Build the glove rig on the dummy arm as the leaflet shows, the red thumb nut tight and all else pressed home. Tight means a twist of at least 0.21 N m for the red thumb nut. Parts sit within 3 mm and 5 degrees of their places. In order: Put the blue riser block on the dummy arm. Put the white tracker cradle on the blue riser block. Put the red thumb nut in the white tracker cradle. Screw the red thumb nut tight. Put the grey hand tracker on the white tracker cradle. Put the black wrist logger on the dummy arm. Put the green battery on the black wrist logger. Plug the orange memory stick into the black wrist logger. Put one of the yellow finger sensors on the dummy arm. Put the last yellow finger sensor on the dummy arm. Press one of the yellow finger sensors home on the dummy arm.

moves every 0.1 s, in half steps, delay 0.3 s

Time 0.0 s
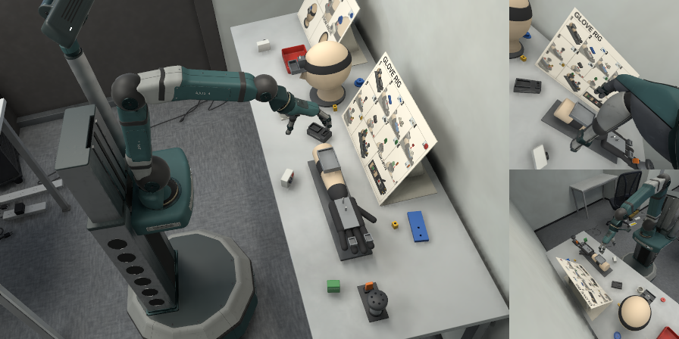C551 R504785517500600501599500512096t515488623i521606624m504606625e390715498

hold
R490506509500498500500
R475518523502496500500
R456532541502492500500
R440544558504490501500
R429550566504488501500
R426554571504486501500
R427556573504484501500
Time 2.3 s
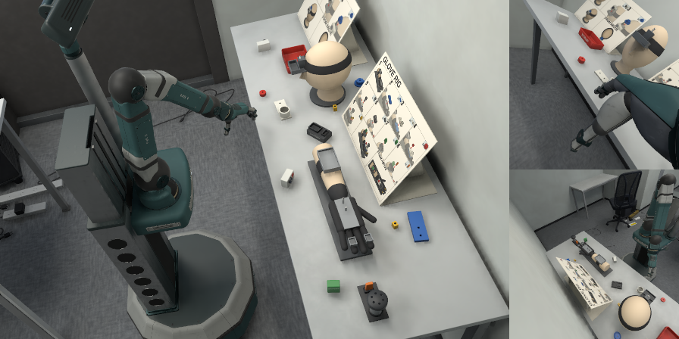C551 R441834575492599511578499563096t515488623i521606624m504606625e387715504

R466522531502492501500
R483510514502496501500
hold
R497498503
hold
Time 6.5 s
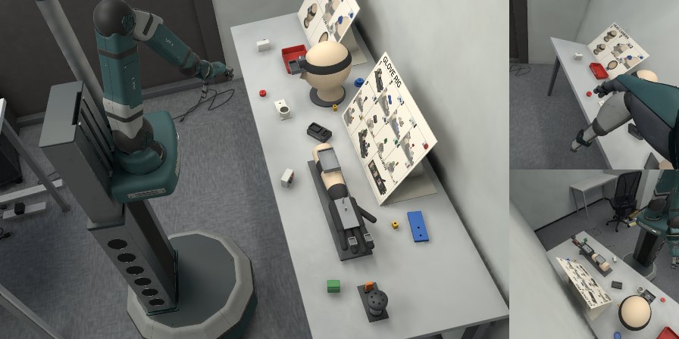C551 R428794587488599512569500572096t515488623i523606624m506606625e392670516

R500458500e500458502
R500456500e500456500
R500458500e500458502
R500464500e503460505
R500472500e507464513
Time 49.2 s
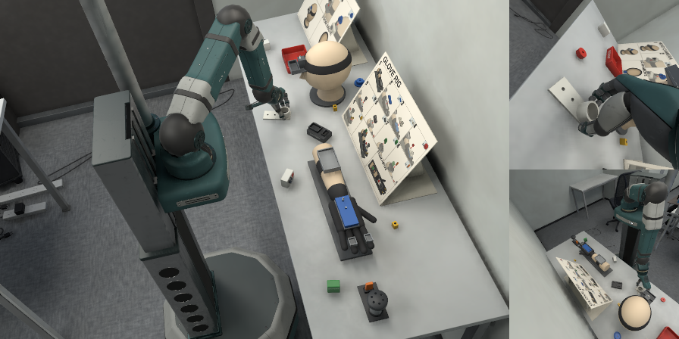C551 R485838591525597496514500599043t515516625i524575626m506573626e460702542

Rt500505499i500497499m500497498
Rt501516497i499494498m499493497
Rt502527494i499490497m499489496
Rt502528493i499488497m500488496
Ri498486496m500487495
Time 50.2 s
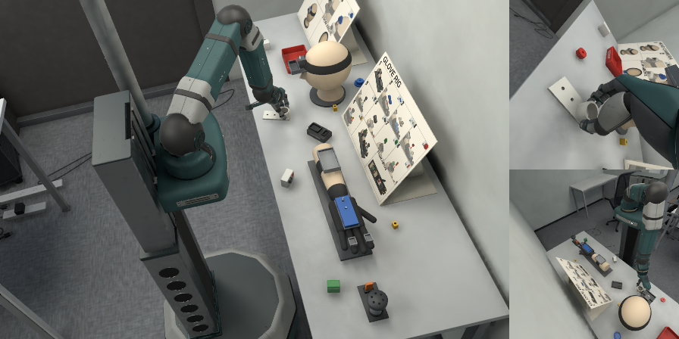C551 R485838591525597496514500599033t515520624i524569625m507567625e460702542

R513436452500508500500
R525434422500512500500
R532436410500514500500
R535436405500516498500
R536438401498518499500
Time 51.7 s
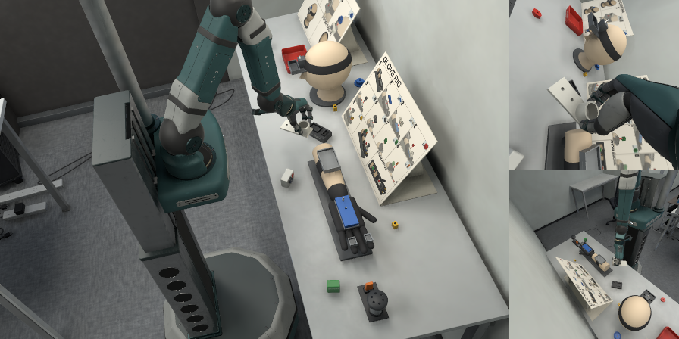C551 R504802532522596485554501584033t515521624i524569625m507567625e466663501

R552470389498534500500
R551472385498534499500
R546476382498534499500
R539490380498534500500t503527492m499487496
R535506379498534500500
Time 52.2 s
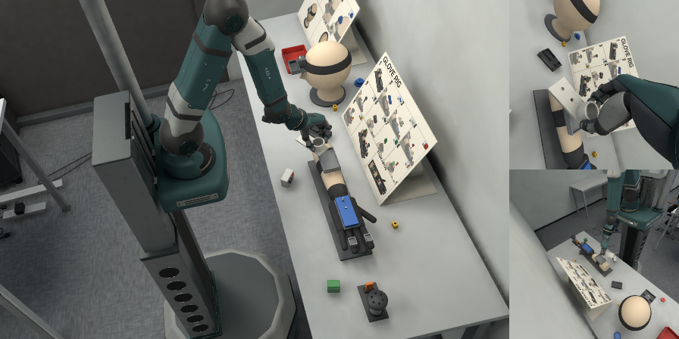C551 R515794504517596479576501565032t515521624i524569625m507567625e464656484

R535524379498532499500
R539534380498532499500
R542538383498530500500
R538540390496526501500
R527544415498518499500
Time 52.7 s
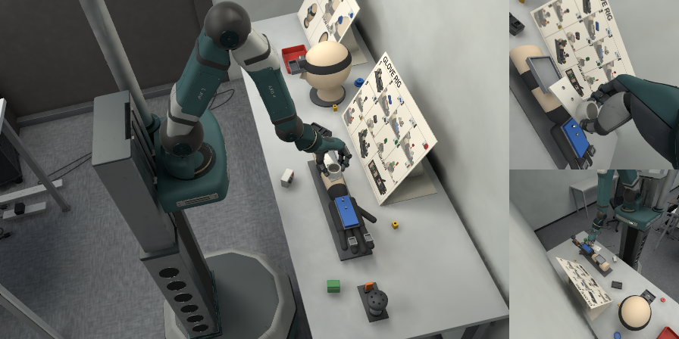C551 R522794478511596474590501543032t516521624i524569625m506567626e467657474

R516544445498512499500
R508530471
hold
hold
hold
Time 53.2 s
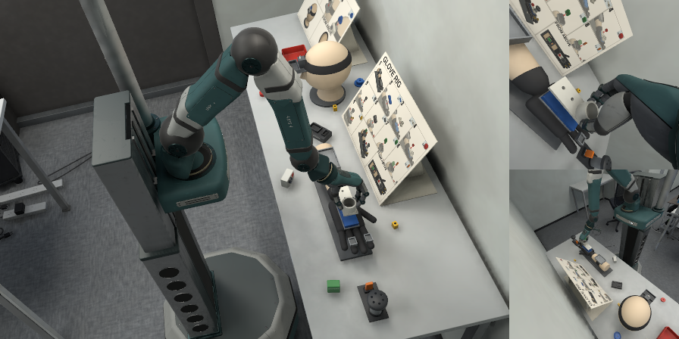C551 R530805455505596471597502524032t516521624i524569625m506567626e481668462

hold
R500502500498498500500
R500504500497496503500
hold
R502500500
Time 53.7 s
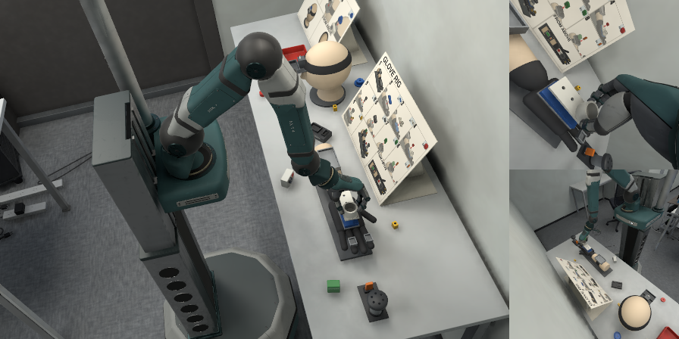C551 R530806454505595471597502524032t516521624i524569625m506567626e481668462

hold
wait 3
R498498500500498498500
R498500500
R500506500
R500510500
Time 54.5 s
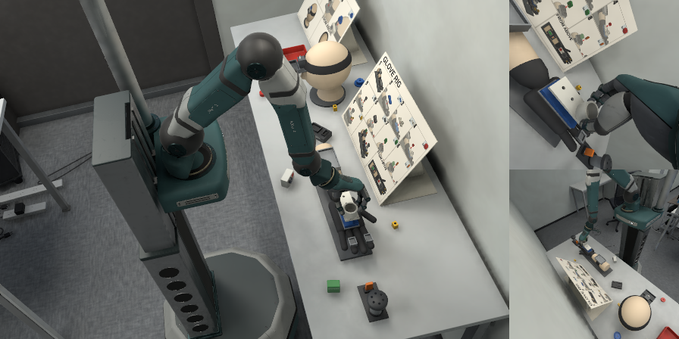C551 R530806454505595470597503525032t516521624i524569625m506567626e481668462

R500508500
R500504500500500500500
hold
Rt501526492
hold
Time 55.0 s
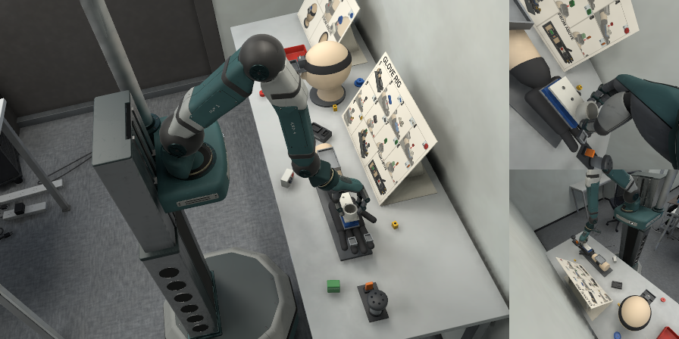C551 R530808454506595469597503526032t516521624i524569625m506567626e483669462

hold
R500504500
R500508500500500502500
R500510502
R500508500
R500508500
R500506500
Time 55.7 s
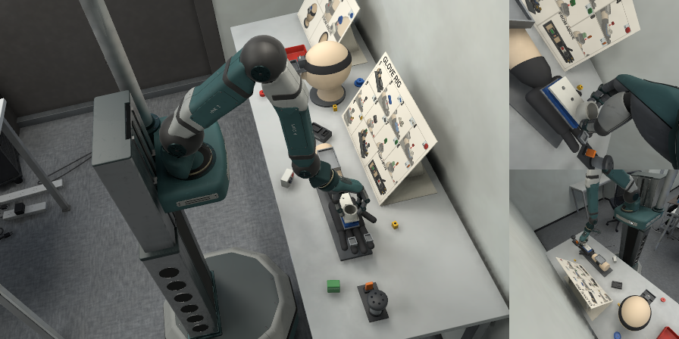C551 R530809454505595469596503526032t516521624i524569625m506567626e483670462

hold
hold
hold
hold
hold
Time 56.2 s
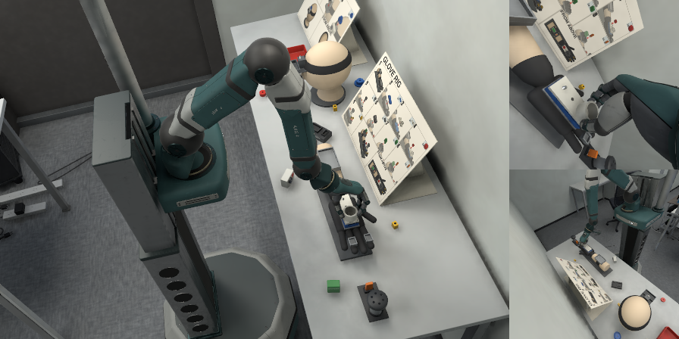C551 R530810454505595469596503526032t516521624i524569625m506567626e485672461

hold
R502500501
hold
R500498502
R498498500
R496500501
R496500499
R497500497
hold
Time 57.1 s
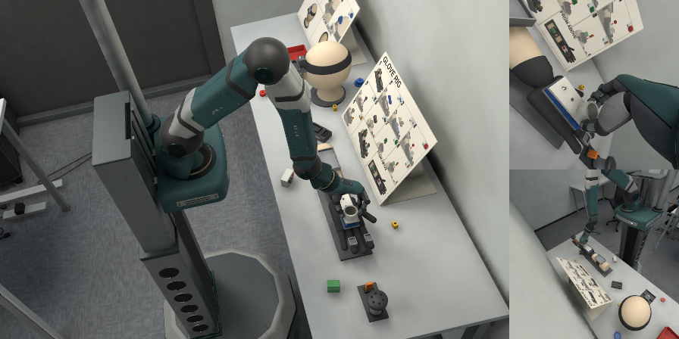C551 R530810454505595470596503526032t515521624i524569625m506567626e485672462

R501500498
hold
R504500499
hold
hold
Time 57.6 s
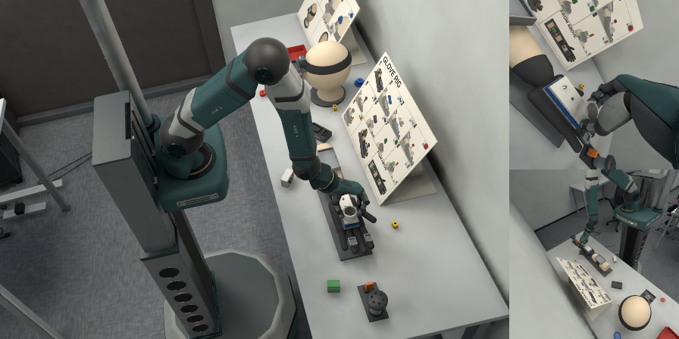C551 R530810454505595469597503526032t516521624i524569625m506567626e485672461

R500498500
R498498500
R498500500
R500502500
hold
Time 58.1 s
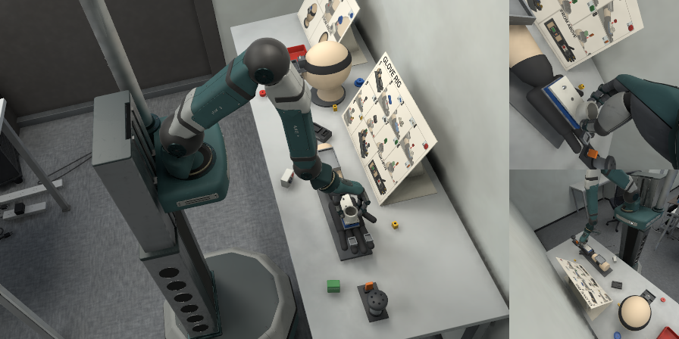C551 R531810454505595469596504526032t516521624i524569625m506567626e485672461

hold
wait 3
R502498501
hold
hold
R499500502
